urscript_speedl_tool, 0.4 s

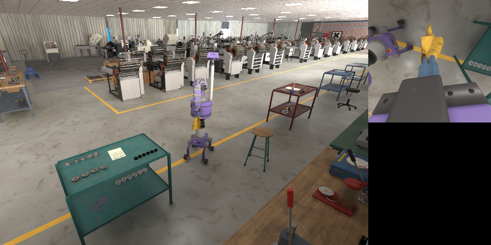R 170 1027 2354, 1 100 0, -38 0 -93, 2. Base. Camera 1256, 0 43 90, 100 0 0

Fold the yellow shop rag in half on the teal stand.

speedl(in_tool([0.001, -0.001, 0.000, 0.00, 0.00, 0.00]), a=5)
rq_move(255)
set_base([-0.280, 0.105, 0.191])
